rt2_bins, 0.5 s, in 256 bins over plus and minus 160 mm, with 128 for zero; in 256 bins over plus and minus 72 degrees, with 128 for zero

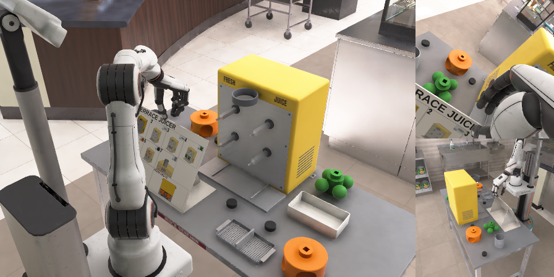R 533 370 302, -4 -1 -100, 100 0 -4, 32, tips 21 40 177, 33 93 178, 9 93 178, -14 57 94, -30 56 85. Base. Camera -384 -728 1135, 59 58 -56, 69 -72 -1

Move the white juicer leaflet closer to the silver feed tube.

0 129 132 100 128 128 129 196 128 128 128 128 128 128 128 128 128 128 128 128 128 128 128 128 128 128
